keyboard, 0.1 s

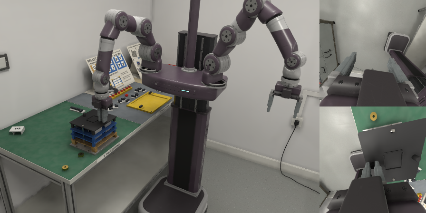R -263 660 1217, -1 100 1, -88 -2 48, 14. L 539 494 1032, 0 100 0, -88 0 48, 94. Base. Camera 817, 2 43 90, 100 -4 0

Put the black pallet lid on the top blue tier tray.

R> f1 x14
